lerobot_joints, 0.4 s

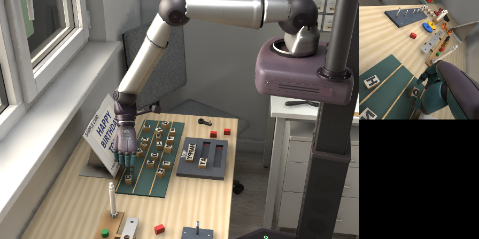R joints -16 87 -7 64 -119 -53 37, 520 206 61, 0 0 -100, -34 94 0, 17, tips 15 24 124, 15 70 125, 6 44 74, -10 40 66, -21 39 59. Torso joints 908. Base. Camera 11 1352 986, 25 -82 -51, -96 -29 0
{"j1.pos": -15.8, "j2.pos": 87.5, "j3.pos": -7.2, "j4.pos": 63.5, "j5.pos": -119.1, "j6.pos": -52.7, "j7.pos": 36.7, "grip.pos": 18, "thumb_x.pos": 14.8, "thumb_y.pos": 24.4, "thumb_z.pos": 123.9, "index_x.pos": 15.4, "index_y.pos": 69.8, "index_z.pos": 125.1, "middle_x.pos": 5.8, "middle_y.pos": 43.8, "middle_z.pos": 74.2, "ring_x.pos": -9.9, "ring_y.pos": 40.3, "ring_z.pos": 65.7, "little_x.pos": -21.0, "little_y.pos": 39.2, "little_z.pos": 59.3, "t1.pos": 908.0, "forward.pos": 0.0, "left.pos": 0.0, "turn_left.pos": 0.0}

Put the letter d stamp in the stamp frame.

{"j1.pos": -16.7, "j2.pos": 91.8, "j3.pos": -8.1, "j4.pos": 56.2, "j5.pos": -120.1, "j6.pos": -54.7, "j7.pos": 39.3, "grip.pos": 19, "thumb_x.pos": 14.9, "thumb_y.pos": 24.9, "thumb_z.pos": 124.0, "index_x.pos": 15.3, "index_y.pos": 69.1, "index_z.pos": 125.0, "middle_x.pos": 6.2, "middle_y.pos": 44.0, "middle_z.pos": 73.7, "ring_x.pos": -10.0, "ring_y.pos": 40.3, "ring_z.pos": 65.5, "little_x.pos": -20.7, "little_y.pos": 39.3, "little_z.pos": 59.5, "t1.pos": 908.1, "forward.pos": -0.1, "left.pos": 0.2, "turn_left.pos": 0.0}
